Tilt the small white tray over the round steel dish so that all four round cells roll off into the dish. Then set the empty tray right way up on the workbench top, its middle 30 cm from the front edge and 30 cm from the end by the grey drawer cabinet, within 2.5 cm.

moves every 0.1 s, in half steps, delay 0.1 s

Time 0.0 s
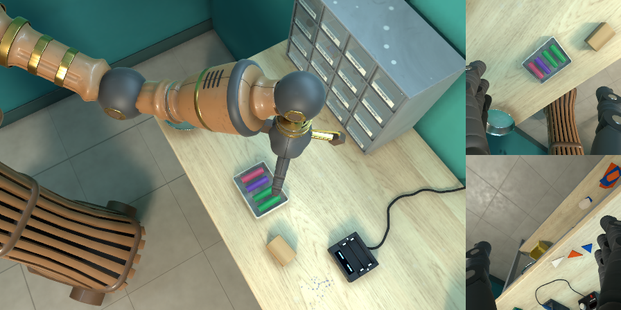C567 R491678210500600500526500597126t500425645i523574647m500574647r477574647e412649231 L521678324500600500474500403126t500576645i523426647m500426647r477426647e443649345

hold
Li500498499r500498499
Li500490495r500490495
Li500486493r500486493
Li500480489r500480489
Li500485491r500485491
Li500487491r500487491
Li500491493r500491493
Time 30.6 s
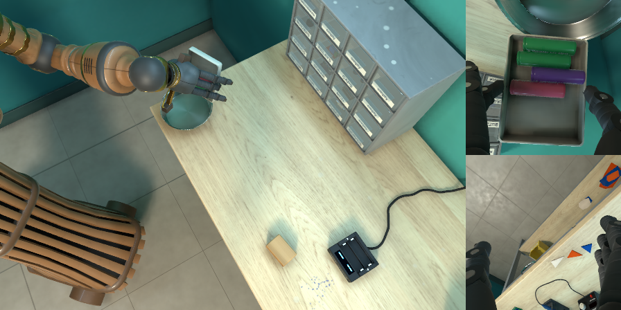C567 R490678210500600500526500597126t500425645i523574647m500574647r477574647e412649231 L471706395541573555419501558093t500558645i523416643m500447647r477422645e370687393

L487506496521500485500
L487506497517500489500
L491504500512500492500
L494502501508500494500
L496500500506500495500
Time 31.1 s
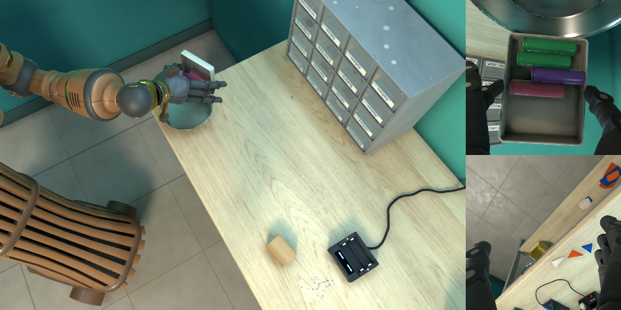C567 R490678210500600500526500597126t500425645i523574647m500574647r477574647e412649231 L468707394548558566419500559093t500558645i523416643m500447647r477422645e360690383

L496500497505500497500
L496500496505500497500
L496498496504500496500
L496498497504500496500
L496500497505500497500
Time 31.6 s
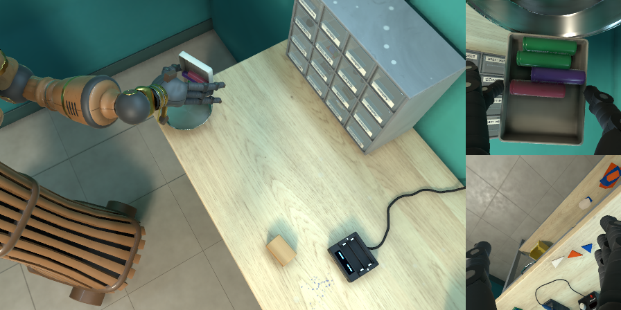C567 R490678210500600500526500597126t500425645i523574647m500574647r477574647e412649231 L468707393550553569419500559093t500558645i523416643m500447647r477422645e357690379

L498500496505500497500
L498500496504500496500
L496500497503500496500
L496498497504500498500
L496498497505500497500
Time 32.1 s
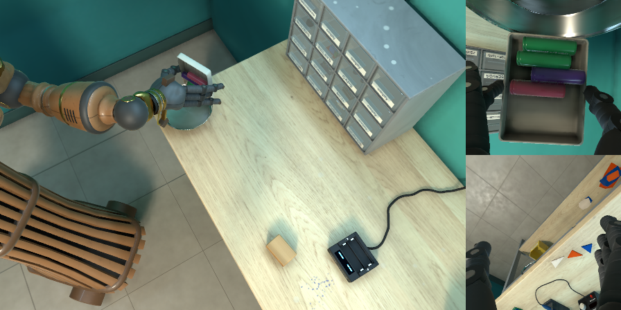C567 R490678210500600500526500597126t500425645i523574647m500574647r477574647e412649231 L467708393551548571419500559093t500558645i523416643m500447647r477422645e355690376

L496498497506500495500
L496500496508500494500
L495502494510500493500
L494502492513500489500
L493500490514500488500
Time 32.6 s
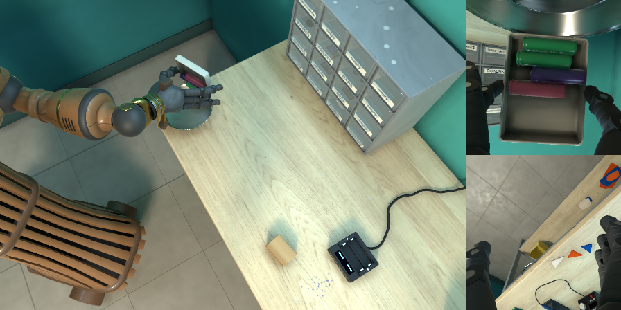C567 R490678210500600500526500597126t500425645i523574647m500574647r477574647e412649231 L466708392554540574419500558093t500558645i523416643m500447647r477422645e352690370

L494500492512500492500
hold
hold
hold
hold
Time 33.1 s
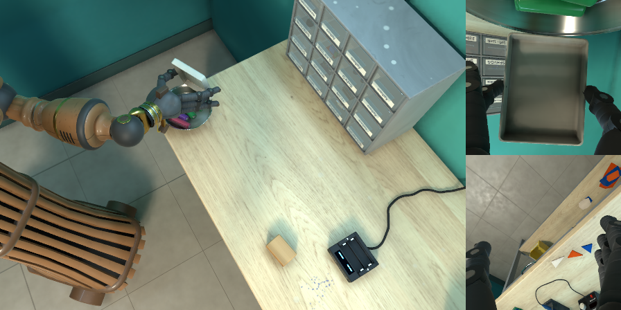C567 R490678210500600500526500597126t500425645i523574647m500574647r477574647e412649231 L466708390555532577419500559093t500558645i523416643m500447647r477422645e350690367

hold
hold
hold
hold
hold
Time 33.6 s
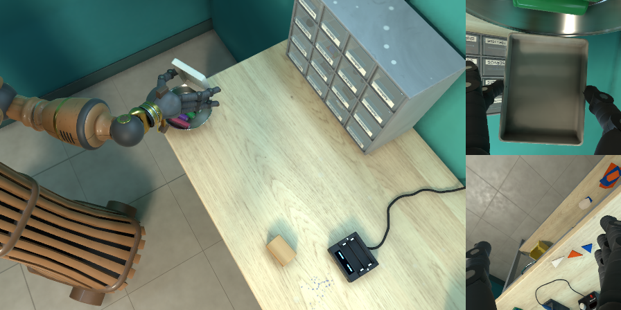C567 R490678210500600500526500597126t500425645i523574647m500574647r477574647e412649231 L465708390555532577419500559093t500558645i523416643m500447647r477422645e350690367

hold
hold
L505494502493496499500
L513488503485490496500
L521484503478484496500
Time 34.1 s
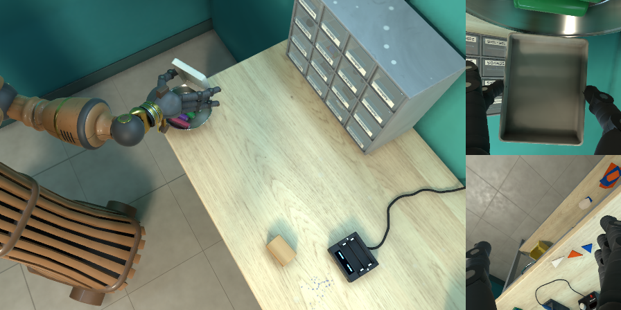C567 R490678210500600500526500597126t500425645i523574647m500574647r477574647e413649231 L466707391554535577418503557093t500558645i523416643m500447647r477422645e353690368

L526482503472482494500
R500500500 L529480499470482493500
L528480497468480494500
R501498502 L530480498469480496500
L535484498470480495500
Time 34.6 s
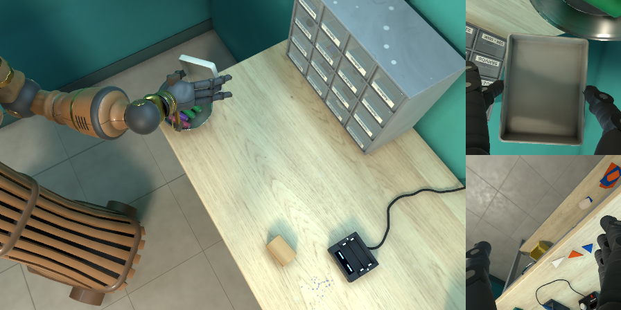C567 R490678210500600500526500597126t500425645i523574647m500574647r477574647e412649231 L474703390543553573410521538093t500558645i523416643m500447647r477422645e370692372

L536488495470480495500
L537490493468480494500
L538492490468480494500
L537494488470480495500
L540496487470480495500
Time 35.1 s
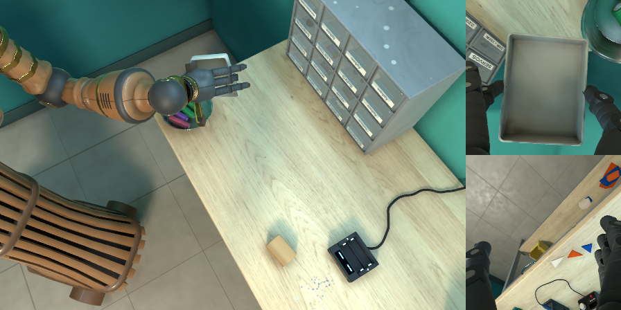C567 R491678210500600500526500597126t500425645i523574647m500574647r477574647e412649231 L484701388534570563407534512093t500558645i523416643m500447647r477422645e389689377

L544498485470480493500
L545500486470480493500
L546502486468480494500
L547502483468480494500
L546504481470482493500
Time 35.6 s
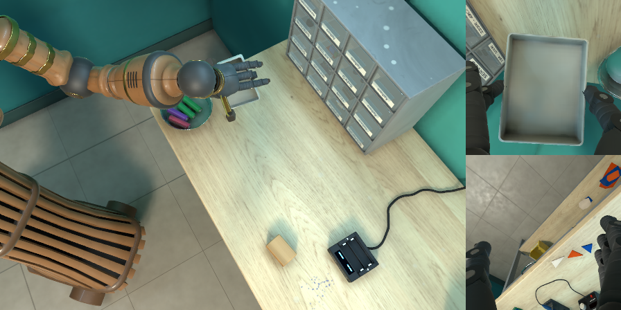C567 R490678210500600500526500597126t500425645i523574647m500574647r477574647e412649231 L496701384527584546410539482093t500558645i523416643m500447647r477422645e405683381

L547506483470482493500
L548510480468480494500
L550514479470480493500
L550516479470482493500
L548520480469482491500
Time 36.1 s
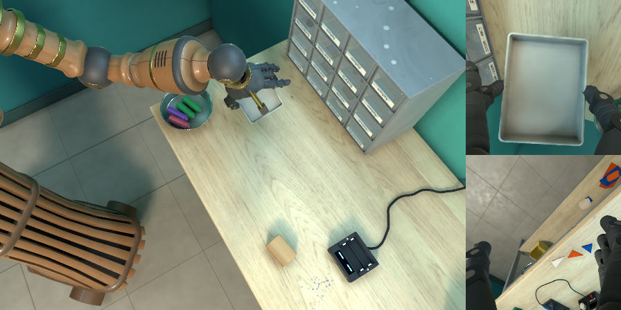C567 R490678210500600500526500597126t500425645i523574647m500574647r477574647e412649231 L510705378526593525418535455093t500558645i523416643m500447647r477422645e416676382

L548524480469480491500
L546528479470480493500
L543530478470480493500
L540534478469482491500
L538538478469482491500
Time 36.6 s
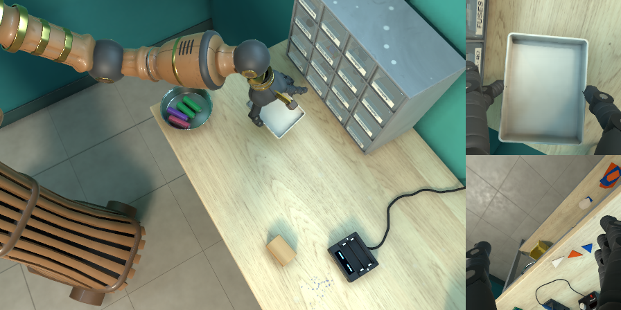C567 R491678210500600500526500597126t500425645i523574647m500574647r477574647e412649231 L524713372529596503431523431093t500558645i523416643m500447647r477422645e423672383

L534540478470480493500
L528542479470480493500
R499500498 L525544478471482492500
L521544478474484493500
L512538483481488494500
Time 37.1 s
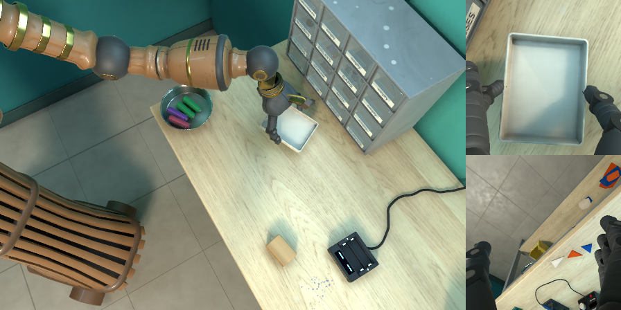C567 R490678210500600500526500597126t500425645i523574647m500574647r477574647e412649231 L532724366537591482446505416093t500558645i523416643m500447647r477422645e425670382

L504530491489494496500
L499520498
L498512501
L496506502
L498502501
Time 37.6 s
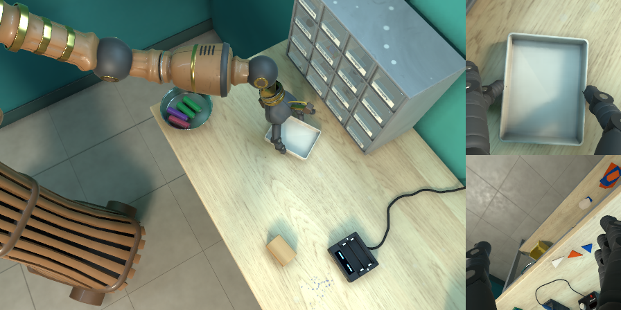C567 R490678210500600500526500597126t500425645i523574647m500574647r477574647e412649231 L534731364539589477450500413093t500558645i523416643m500447647r477421645e425670381

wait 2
R500498500 Lt500479500i500496497m500532497
Lt500493501i500498499m500511501
Lt500501500i500499500m500499500
Lt500502500m500498500
Lt500503500m500497500
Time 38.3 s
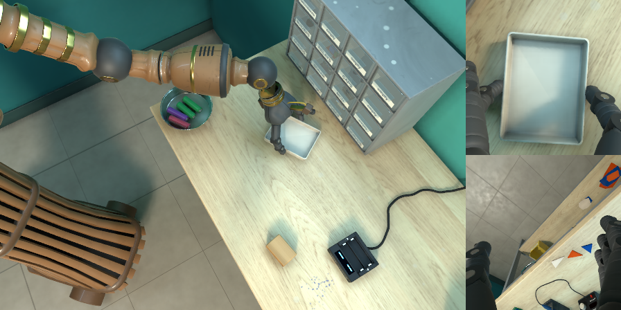C567 R490678210500600500526500597126t500425645i523574647m500574647r477574647e412649231 L533731364540589478450501414098t500560645i523416643m500445647r477421645e425670381

Lt500504500m500497500
Lt500510501i500491494m500488500r500491496
Lt500508501i500487491m500490500r500486493
Lt500504500i500489492r500479486
R498498501 L500496500i500492494
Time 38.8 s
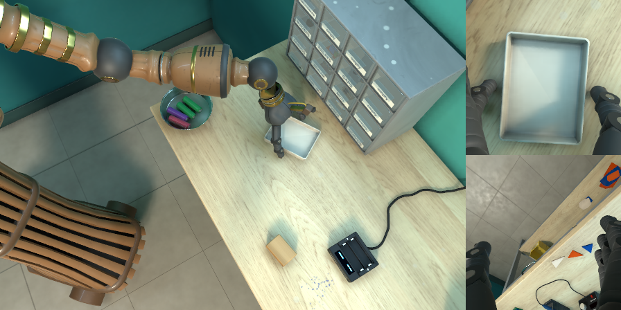C567 R490678210500600500526500597126t500425645i523574647m500574647r477574647e412649231 L533731364539589477450500414118t500569646i523406636m500434647r477407637e425670381

L500492500i500492494r500494495
L499480503r500496496
R501500502 L497462504i500496496r500496496
L494440505r500496497
R498498501 L489424505i500497497
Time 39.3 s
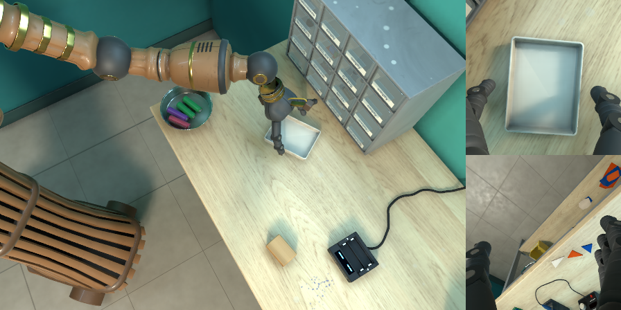C567 R491678210500600500526500597126t500425645i523574647m500574647r477574647e412649231 L533723364539589477450500413117t500569645i523401632m500434647r477403634e424670384

L482418509i500497498
L479422511r500496496
L482436509i500497497r500496496
L487452506
L493474504r500498498
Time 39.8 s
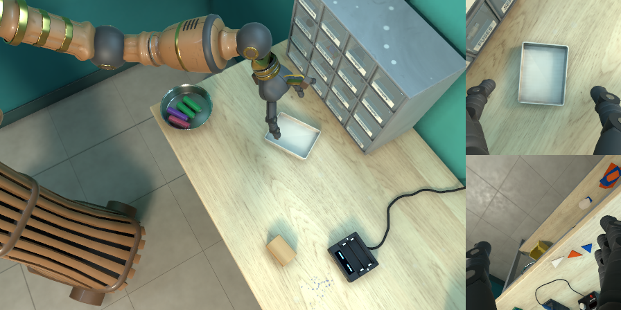C567 R490678210500600500526500597126t500425645i523574647m500574647r477574647e412649231 L528704367540589478450500413117t500569645i523398629m500434647r477401633e422670391

hold
hold
hold
Lr500497498
hold
Lr500496496
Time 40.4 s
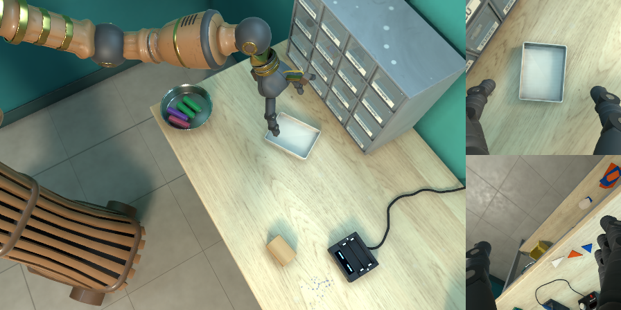C567 R490678210500600500526500597126t500425645i523574647m500574647r477574647e412649231 L528703367539589477450500414117t500569645i523397629m500434647r477401633e422670391

L502498499r500496496
R498498501 L500498500r500497497
hold
hold
hold
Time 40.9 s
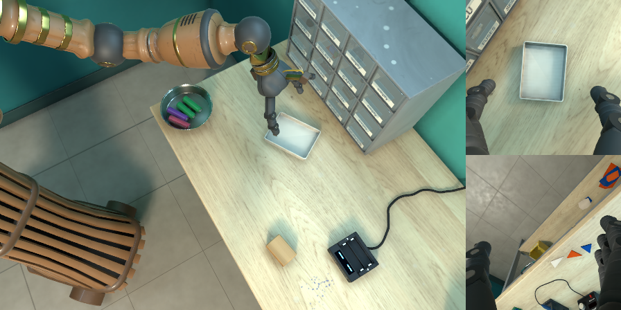C567 R490678211500600500525500597126t500425645i523574647m500574647r477574647e412649231 L528703367539589477450500413117t500569645i523397629m500434647r477398629e422670391

hold
hold
hold
hold
hold
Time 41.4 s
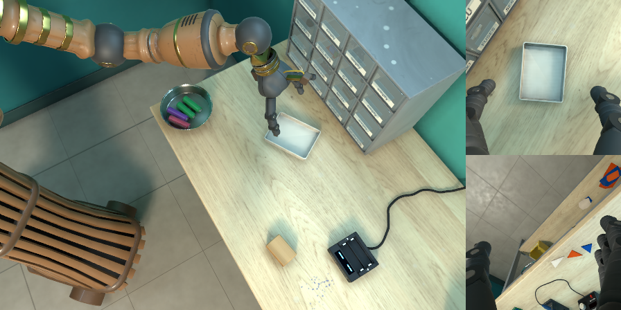C567 R490678210500600500526500597126t500425645i523574647m500574647r477574647e412649231 L528703367539589477450500413117t500569645i523397629m500434647r477398629e422670391

hold
hold
hold
hold
hold
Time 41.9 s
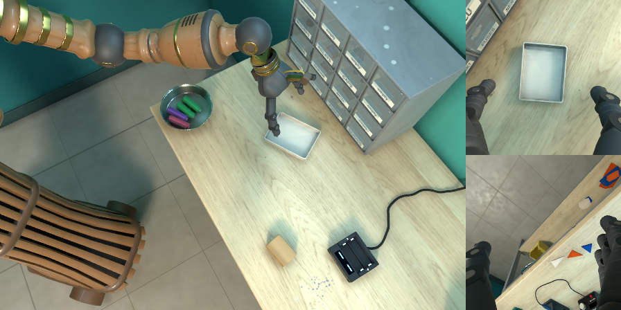C567 R491678210500600500526500597126t500425645i523574647m500574647r477574647e412649231 L528703367539589477450500413117t500569645i523397629m500434647r477398629e422670391

hold
hold
hold
hold
hold
hold
hold
hold
R497498499
hold
hold
L501500502
hold
hold
hold
hold
hold
R497500499
hold
hold
hold
hold
hold
hold
hold
hold
hold
hold
hold
hold
hold
hold
R498498501 L500498500
R499500498 L501500497
hold
L501500497
hold
R500498500 L498498501
R501498502 L497498504
hold
hold
hold
hold
hold
hold
hold
hold
hold
hold
hold
hold
hold
hold
hold
hold
R497498499 L498498501
R501500502
L501500502
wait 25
R497498499 L497498499
hold
hold
R498500496
hold
hold
hold
hold
L497498504
R501500502
R501500502 L498500501
hold
hold
hold
hold
hold
hold
hold
hold
hold
hold
hold
hold
R498498501 L498498501
R503500501 L501500502
hold
hold
R498498501 L498498501
hold
R497498499 L499498498
R497500499
hold
hold
hold
hold
hold
hold
hold
hold
hold
hold
hold
hold
hold
hold
R498498501 L498498501
R499500498 L501500497
R500500496
hold
hold
hold
R500498504 L497498504
done
